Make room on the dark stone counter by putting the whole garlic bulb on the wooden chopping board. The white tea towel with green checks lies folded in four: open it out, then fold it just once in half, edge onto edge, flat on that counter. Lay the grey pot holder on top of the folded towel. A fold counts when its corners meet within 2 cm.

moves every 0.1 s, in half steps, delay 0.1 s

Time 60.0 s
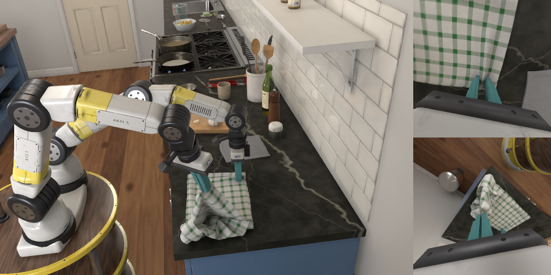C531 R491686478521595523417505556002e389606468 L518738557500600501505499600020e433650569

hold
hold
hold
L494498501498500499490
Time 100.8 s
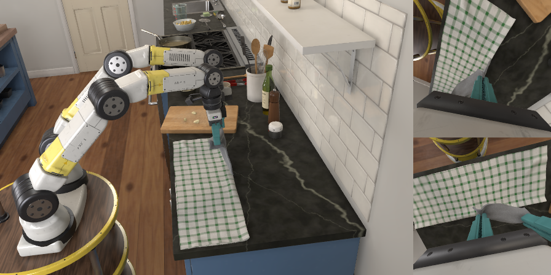C531 R496704563504600500487500599004e418626518 L500704592504596473593506536004e410627596

R442560491501502506500 L443562492498502519500
R446558492499500504500 L443558492498502516500
R450556490 L449554492498500516500
R452552491500500503500 L452550494499500514500
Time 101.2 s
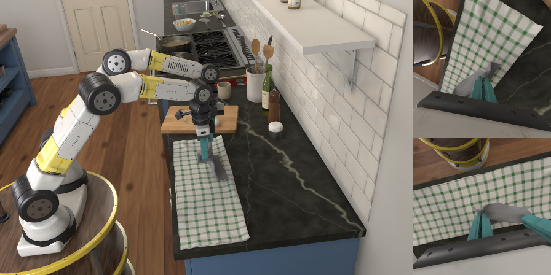C531 R486716562501600500488500599004e414622516 L490716591493596472592517535004e410627598

R456550492 L455548494499500512500
R458550493 L456546492499500512500
R458548493 L458546493499500512500
R458548493 L459546494499500512500
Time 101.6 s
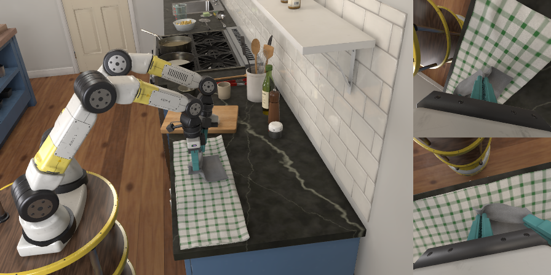C531 R475729561500600500488500599004e411619515 L479728589483594471589528535004e410628599

R459548492 L460544493499500512500
R468536493 L468534493500500507500
R484516495 L484514495500500503500
R494502498
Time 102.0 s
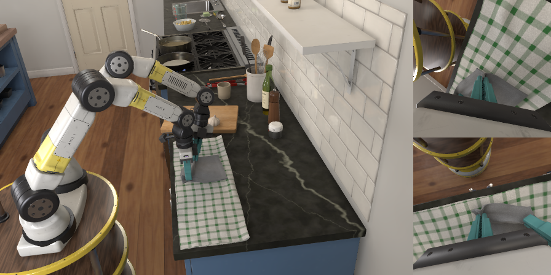C531 R469737560500600500488500599004e410619516 L473736588477593470588533535004e411630600

L498498499
hold
hold
R498498499
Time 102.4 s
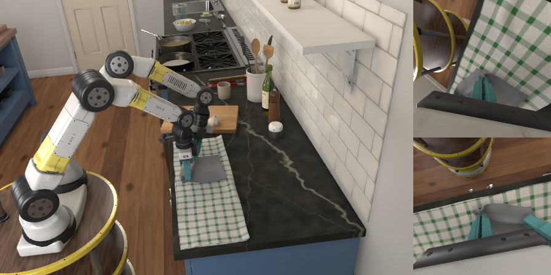C531 R469737560500600500488500599004e410619516 L473736589477593470588533535004e411630600

R500500500
R500500500
hold
hold
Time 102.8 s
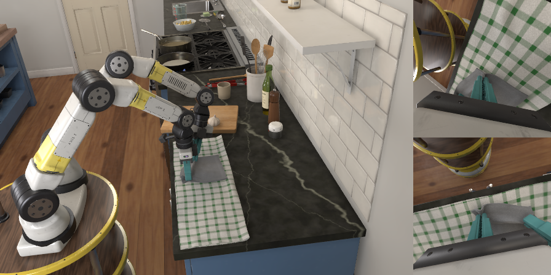C531 R469737560500600500488500599004e411619516 L473736589477593470588533535004e411630600

R498498496501500498516 L497498498500500500516
R499500492501500498536 L492496497500500500535
R500500487500500500500 L489494494
R499498484500500500540 L486494492500500500540
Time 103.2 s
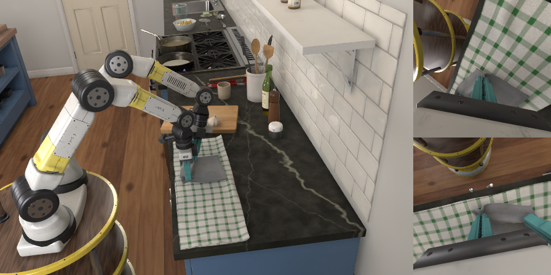C531 R469737559501600500488500599008e410619515 L472735588477593470588533535015e410629600

R502500481 L483492492
R502496481 L483490492
R499476484 L488472493
R497452488 L491450498
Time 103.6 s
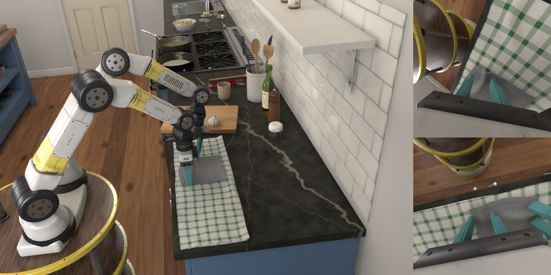C531 R470735555501600500488500599044e410617513 L469732587477593470588533535044e407626599

R496436482 L490436513
R497428470 L492430531
R495426456 L492432551
R494428445 L488434566
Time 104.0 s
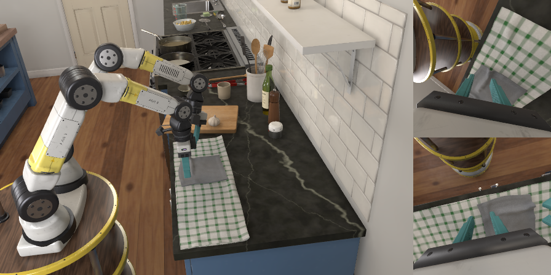C531 R469720549501600501488500599044e403611506 L467718594478593470588532535044e401621600

R492428441 L487436570
R492428441 L487436570
R493428440 L487436570
R493434442 L488442566
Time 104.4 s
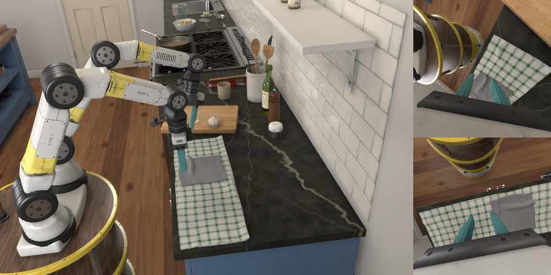C531 R468706538501600501488499599044e396607498 L465705608478593470588532535044e398621603

R494460465 L491464538
R498486489
L498500499
R498500499
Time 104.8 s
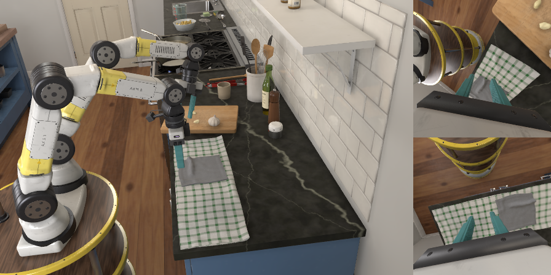C531 R468699532501600500488500599044e392604494 L465699615477593470588533535044e398621605

R497500498
hold
hold
L498498496
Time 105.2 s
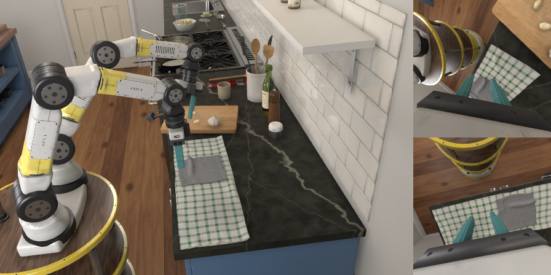C531 R467699532501600500488500599044e392604494 L464699615477593470588533535044e398621605

hold
hold
hold
hold
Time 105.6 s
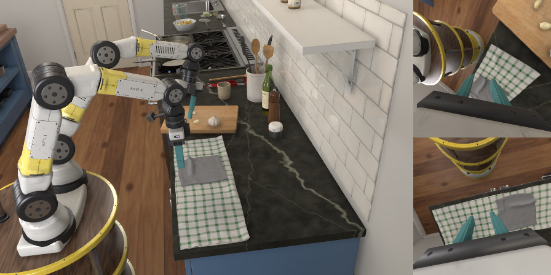C531 R467699532501600500488500599044e392604494 L464699615477593470588533535044e398621605

hold
hold
hold
hold
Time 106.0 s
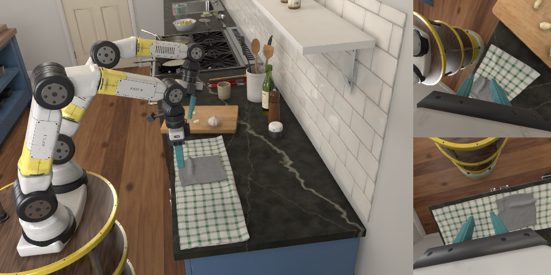C531 R467699532501600500488500599044e392604494 L464699615477593470588533535044e398621605

hold
hold
hold
hold
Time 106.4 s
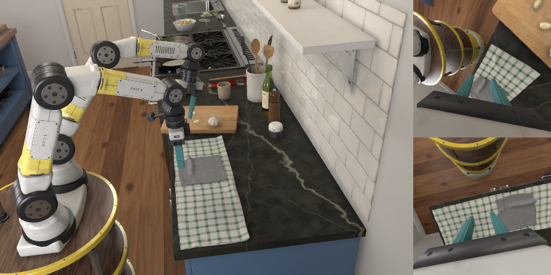C531 R467699532501600500488500599044e392604494 L464699615477593470588533535044e398621605

hold
hold
hold
hold
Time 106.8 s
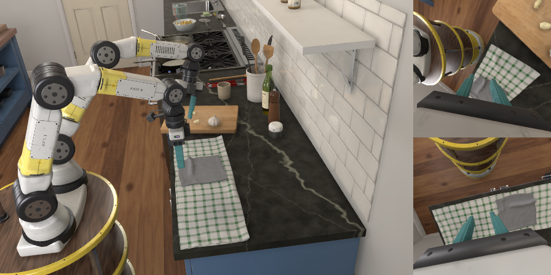C531 R467699532501600500488500599044e392604494 L464699615477593470588533535044e398621605

done
